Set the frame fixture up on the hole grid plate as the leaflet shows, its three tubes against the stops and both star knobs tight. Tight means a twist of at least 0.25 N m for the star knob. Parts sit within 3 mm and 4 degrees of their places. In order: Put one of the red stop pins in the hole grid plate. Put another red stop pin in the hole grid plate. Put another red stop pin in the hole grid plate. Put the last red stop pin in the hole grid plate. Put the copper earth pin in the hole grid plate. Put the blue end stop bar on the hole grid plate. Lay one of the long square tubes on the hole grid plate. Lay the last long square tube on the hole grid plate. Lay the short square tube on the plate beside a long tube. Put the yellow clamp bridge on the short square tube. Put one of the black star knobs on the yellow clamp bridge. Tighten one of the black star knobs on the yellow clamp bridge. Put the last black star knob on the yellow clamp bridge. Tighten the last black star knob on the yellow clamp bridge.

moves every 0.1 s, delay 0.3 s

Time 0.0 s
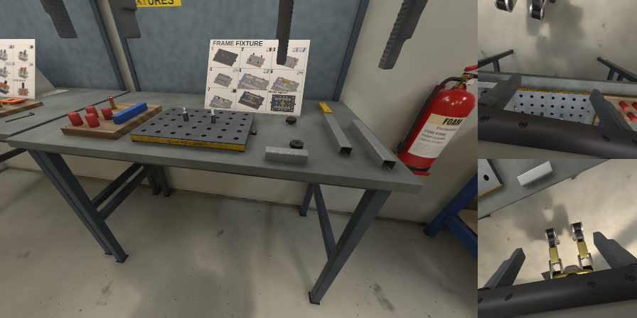C534 R530510314500600500595500469110e562474252 L452503325500600500405500532110e412478273 E519534

hold
R500498500 L500498500
R500493500e500493500 L500493500e500493500
R500486500e500484500 L500486500e500485500
R500480500e500480500 L500480500e500479500
R500475500e499480501 L500475500e502478500
R500475500e498480501 L500475500e502478500
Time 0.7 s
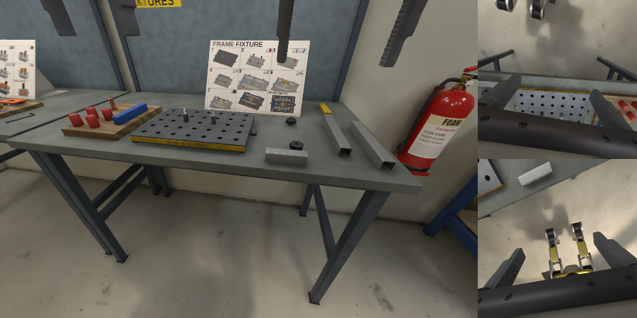C534 R530509314500600500595500468110e562474252 L452502325500600500405500532110e412478273 E519534

R500478500e499480500 L500478500e501479500
R500481500e500480500 L500481500e500480500
R500481500e500480500 L500481500e499481500
R500481500e501480500 L500481500e499481500
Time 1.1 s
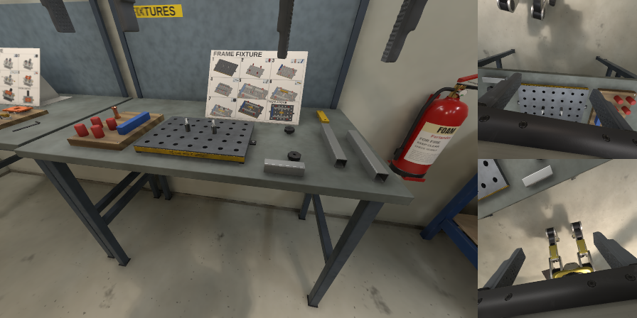C534 R530508314500600500595500468110e561474252 L452501325500600500405500532110e413477273 E519534

R500480500e500480500 L500480500e500480500
R500480500e500480500 L500480500e500480500
R500480500e500480500 L500480500e500480500
R500480500e500480500 L500480500e500480500
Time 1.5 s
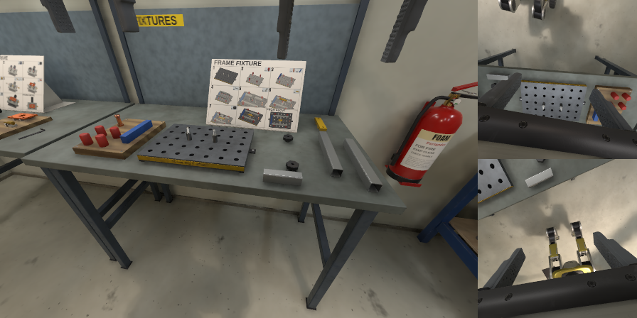C534 R530508314500600500595500468110e561474252 L452501325500600500405500532110e413478273 E519534

R500483500e501480500 L500483500e498481500
R500489500e503482499 L500489500e496485500
hold
hold
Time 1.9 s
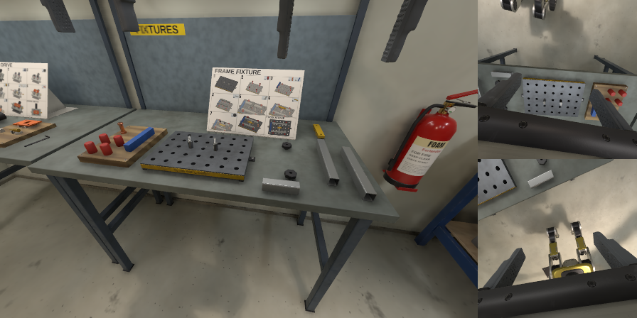C534 R530509314500600500595500469110e562475252 L452502325500600500405500532110e413479273 E519534

hold
hold
hold
B501500502
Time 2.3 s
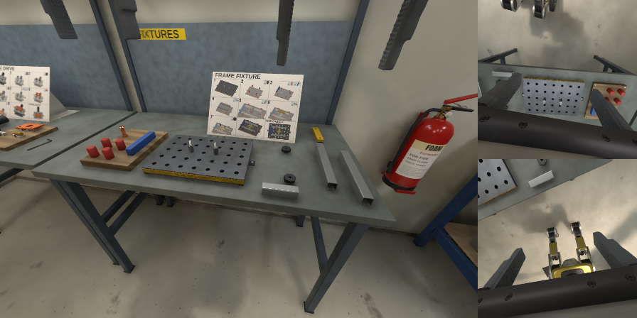C534 R530510314500600500595500468110e562474252 L452503325500600500405500531110e412478273 E519534

B503500510
B507500525
R499500501 B512500540
B517501553
R499501501 L499500501 B520501562
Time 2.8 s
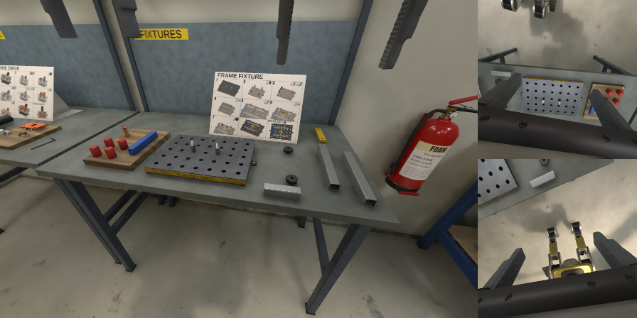C534 R530510314500600500595500469110e562474252 L452502325500600500405500532110e412478274 E519534

L498500500 B522501568
B522502570
B521502569
B519501564
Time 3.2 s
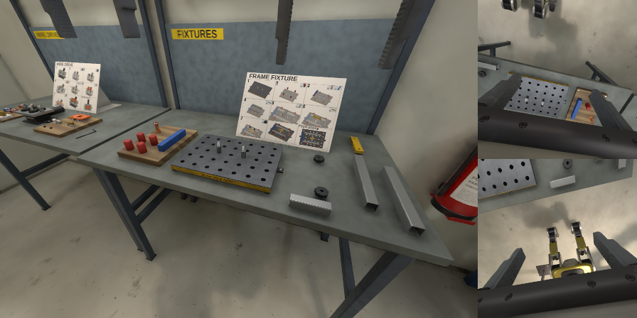C534 R529510314500600500595500469110e562474252 L452503325500600500405500532110e412478273 E519534

B517501555
B514501544
L501500500 B509500530
L501500500 B504500514
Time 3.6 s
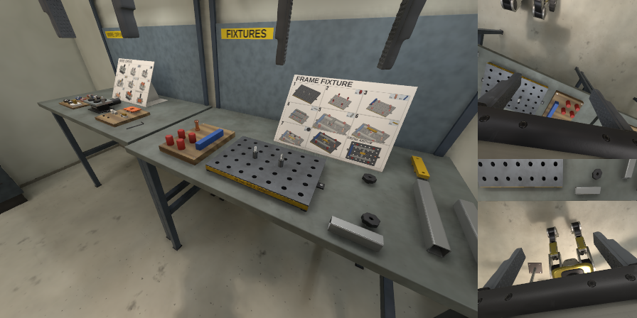C534 R529510314500600500595500468110e562474252 L452503325500600500405500532110e412478273 E519534

R502499498 L502499499 B505500503
B514500499
B527500498
B539500498
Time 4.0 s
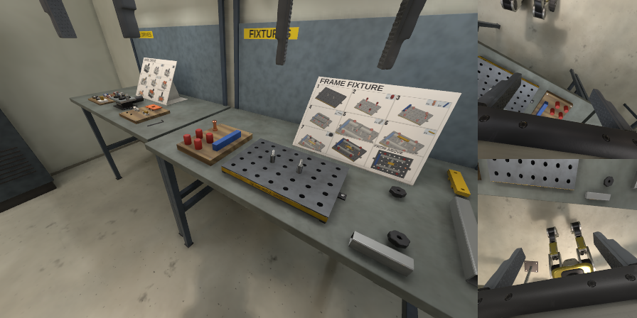C534 R530510314500600500595500468110e562474253 L452502325500600500405500532110e412478274 E519534

B549500498
B556500497
B561500497
B563499497
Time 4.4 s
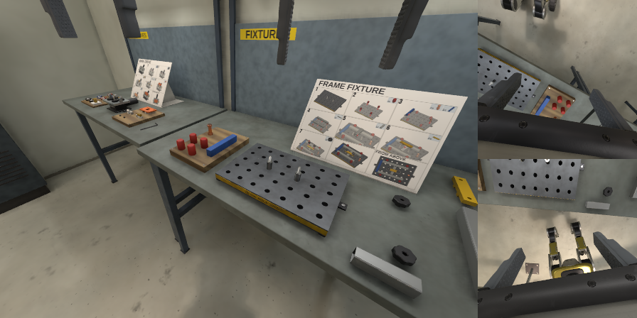C534 R530510314500600500595500468110e562474252 L452502325500600500405500532110e412478274 E519534

B563499497
R500500500 B560500497
B554500497
B545500498
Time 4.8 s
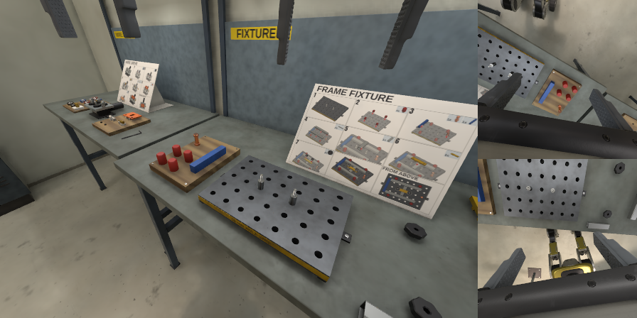C534 R530510314500600500595500468110e562474252 L452503325500600500405500532110e412478273 E519534

B535500498
B524500499
B511500499
hold
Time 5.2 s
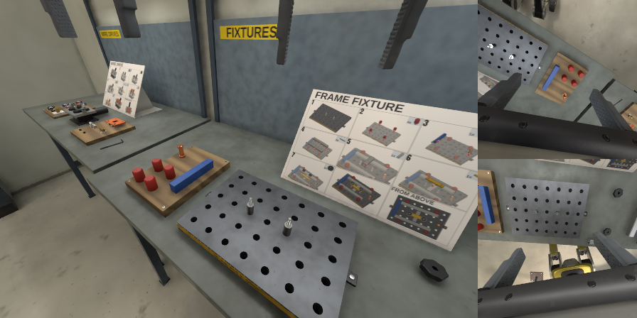C534 R530510314500600500595500468110e562474252 L452503325500600500405500532110e412478273 E519534

hold
hold
hold
hold
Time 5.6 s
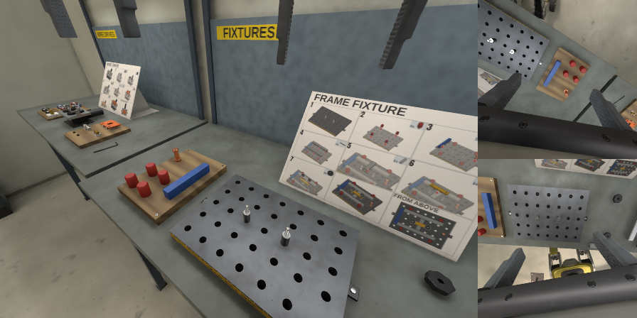C534 R530510314500600500595500469110e562474252 L452502325500600500405500532110e412478274 E519534

hold
hold
L498500501
L493500501501498500500
L484501502501496499500
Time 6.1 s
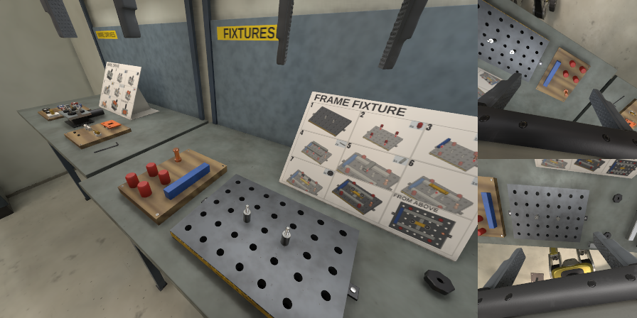C534 R530510314500600500595500468110e562474252 L452502325500600500405500532110e412478273 E519534

L473503504502494498500
L462506506503492497500e479511489
L455510505502490497500e475515487
L449514504502488496500e472520488
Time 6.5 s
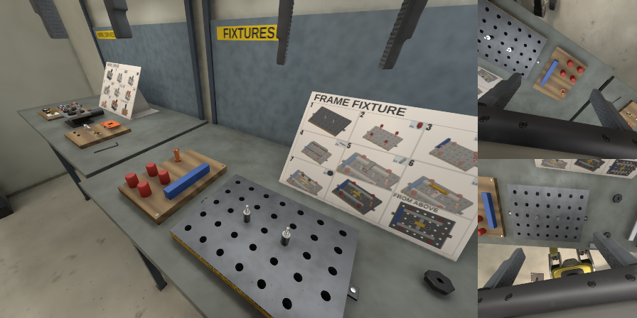C534 R530510314500600500595500468110e562474252 L445503326502600502404501526110e408480272 E519534

L445522504501488495500e469527488
L444531504500489495500e469533489
L447540504499490495500e470538492
L453548505498491495500e472543495
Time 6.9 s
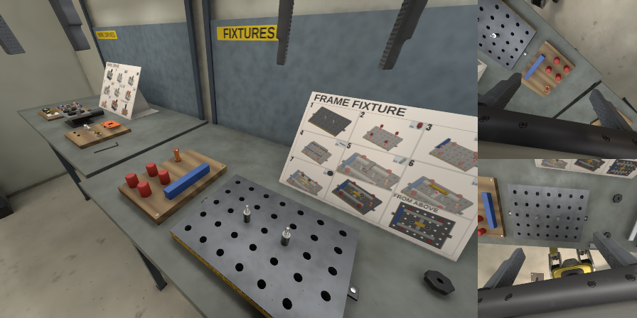C534 R530510314500600500595500468110e562474252 L423510328508600506401507510110e395490266 E519534

L462556506497494495500e475548500
L474562508496497495500
L488565511495500496500e487551513
L502564515495503497500e494549519
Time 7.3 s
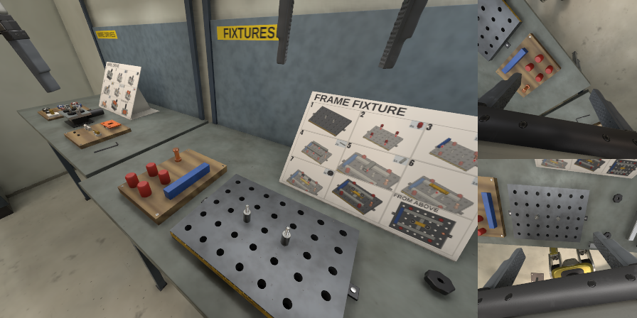C534 R530510314500600500595500469110e562474252 L403530330516599505401516497110e383509264 E519534

L515561518495506499500e500547524
L526556520496509501500e507544530
L535548522498510502500e512539533
L541539523500511503500e517531533
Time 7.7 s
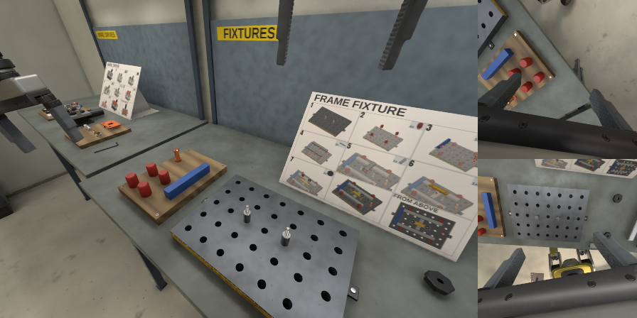C534 R530510314500600500595500468110e562474252 L403558336521598497402521499110e380530272 E519534

L544530523502512505500e520521533
L544522521502512506500e522516531
L542515518503511506500e523512529
L539510516504510506500e522508525
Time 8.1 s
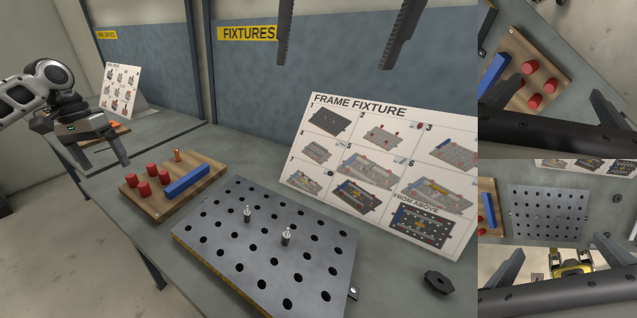C534 R530510314500600500595500468110e562474252 L422577347514599492403515518110e387544286 E519534

L534506514505510506500e519504520
L528503511505508505500e516499517
L522501508504506504500e512498512
L514499505503504503500
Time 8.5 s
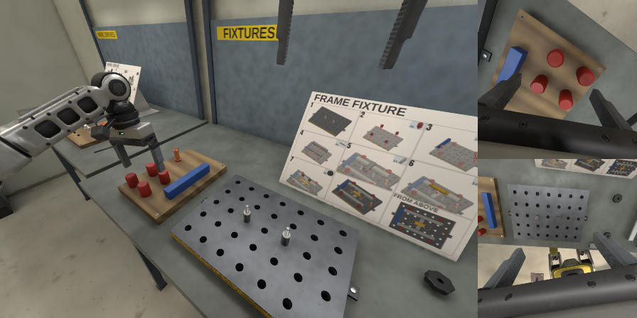C534 R530510314500600500595500469110e562474252 L437581354505600496405506532110e397548298 E519534

L507499502
hold
hold
hold
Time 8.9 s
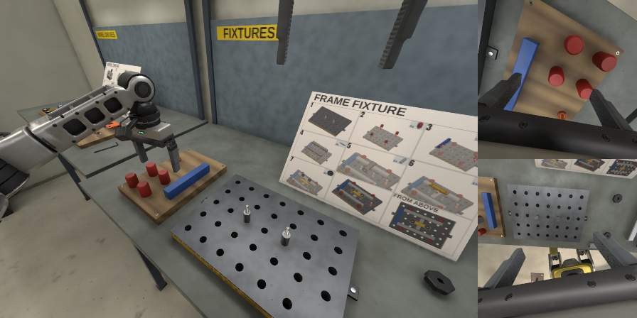C534 R530510314500600500595500469110e562474252 L443581356500600500408500538110e401548302 E519534

hold
R507505500 L500500500500500500460
R515510500500501500500 L500500500500500500460
R528518501500502500500 L500500500500500500460
R538524500500503500500 L500500500500500500481
R544527499500503500500e540507493
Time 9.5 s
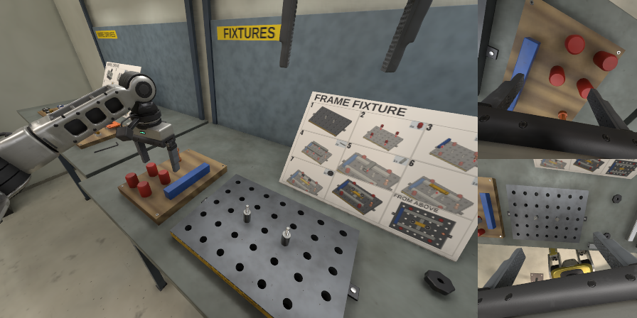C534 R533512314500600500595500468110e565474251 L444581356500600500407500538072e401548302 E519534

R546526497500503500500e541510492
R546526495500503500500e542514491
R547525493500503500500
R547524490500503500500e539517487
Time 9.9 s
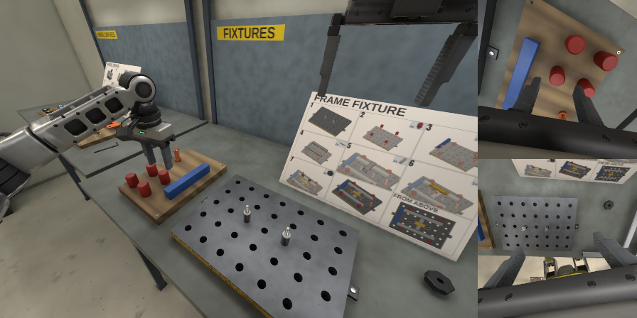C534 R551523313500600500593500464110e581477248 L443581356500600500407500538053e401548302 E519534

R547522488500504500500e538519485
R548520487500504500500e533518482
R548519485499503499500e531520481
R547518483499503499500e531523480 L500500500
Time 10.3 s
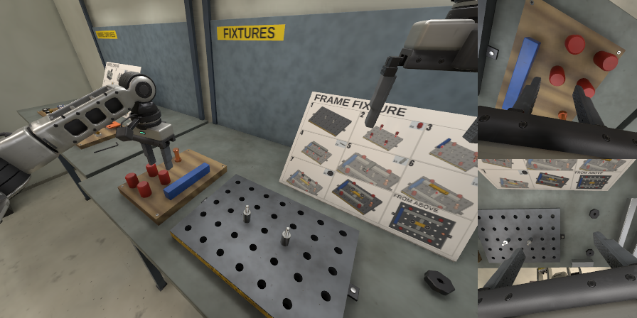C534 R572534310499600500591501459110e599485243 L443581356500600500407500538053e401548302 E519534

R547517482500503500500e528521477
R547516480500503500500e524520474
R545515479500504500500e523525476
R541515481e520524479
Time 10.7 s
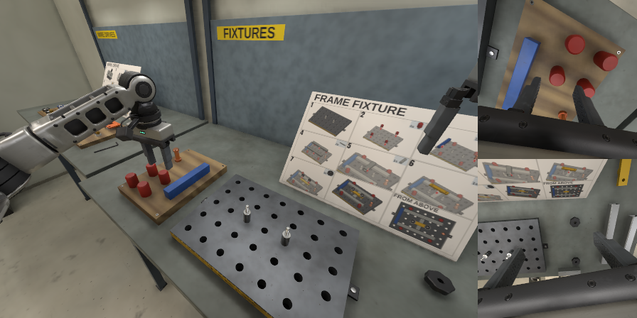C534 R593542303500600500589500455110e612494233 L443581356500600500407500538053e401548302 E519534

R534515484500502499500
R521513490500502499500
R510511496
R503507499
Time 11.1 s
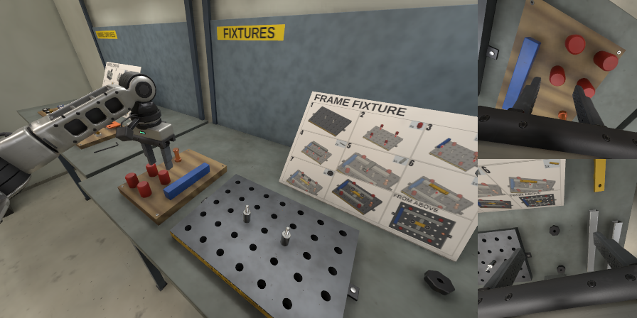C534 R611549295500600500587501451110e621504224 L443581356500600500407500538053e401548302 E519534

hold
hold
hold
L500507500
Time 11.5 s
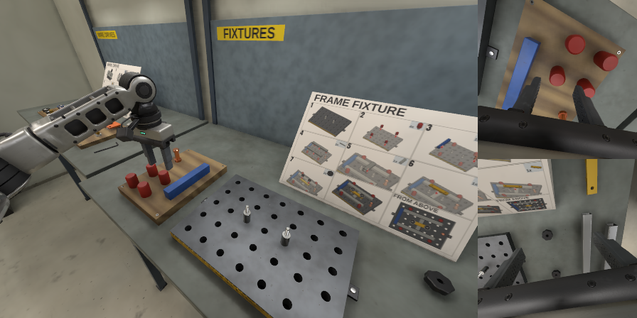C534 R613552293500600500587500450110e622506222 L443581356500600500407500538053e401548302 E519534

L500515500
L500522500
L500525500
L500521500
L500514500
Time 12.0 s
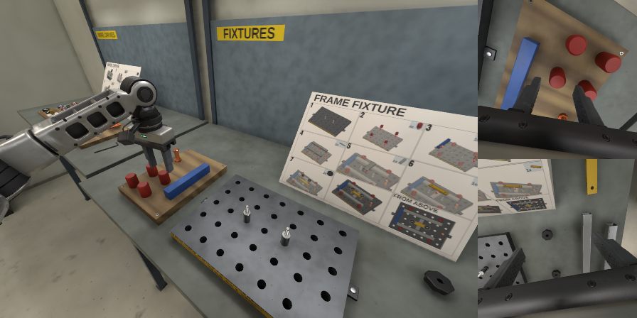C534 R613552293500600500587500450110e622506222 L443585356500600500407500538053e400549301 E519534

L500507500
hold
hold
L501500500500501500465
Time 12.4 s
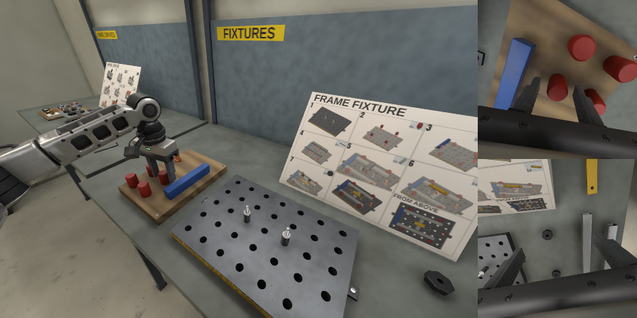C534 R613552293500600500587500450110e622506222 L443594356500600500408500538053e400551300 E519534

hold
L500500500
hold
hold
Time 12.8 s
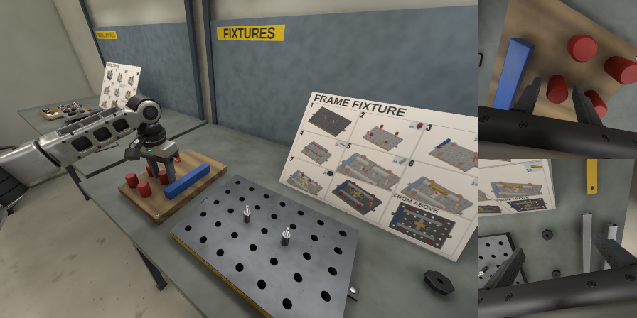C534 R613552293500600500587500450110e622506222 L444594356500600500408500539029e400551300 E519534

hold
L500493500
L500484500
L502472499
L507465498500499500500
L521468493e508486510
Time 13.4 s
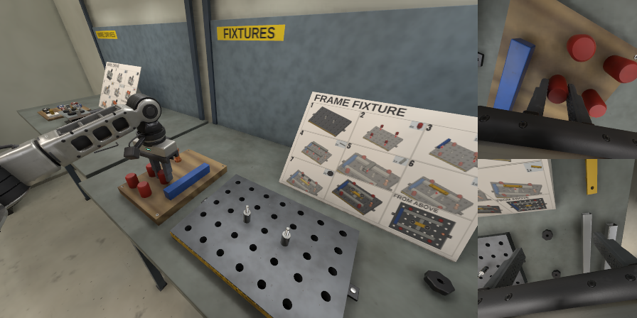C534 R613552293500600500587500450110e622506222 L443591356500600500408500539029e400551301 E519534

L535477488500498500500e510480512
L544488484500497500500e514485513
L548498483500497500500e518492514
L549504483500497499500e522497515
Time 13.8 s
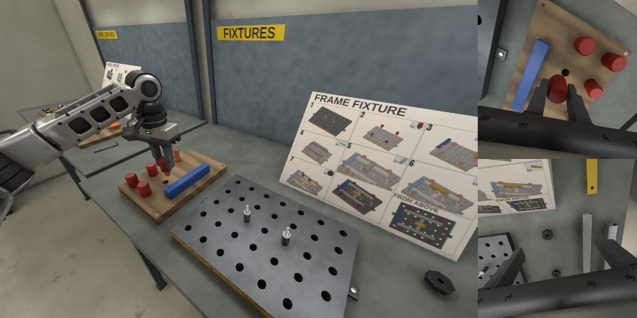C534 R613552293500600500587500450110e622506222 L452578353500600500407500537029e403544305 E519534

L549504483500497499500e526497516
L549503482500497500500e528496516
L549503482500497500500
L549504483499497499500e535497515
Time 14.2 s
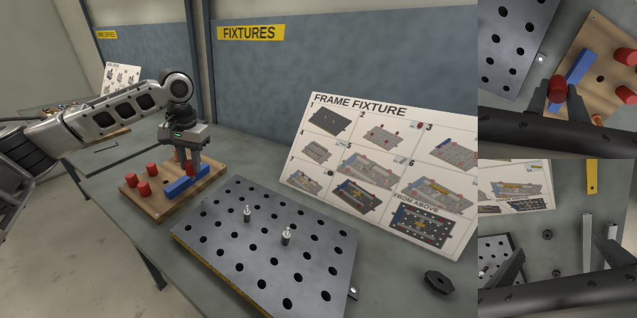C534 R613552293500600500587500450110e622506222 L476579345500600500405500532029e413542312 E519534

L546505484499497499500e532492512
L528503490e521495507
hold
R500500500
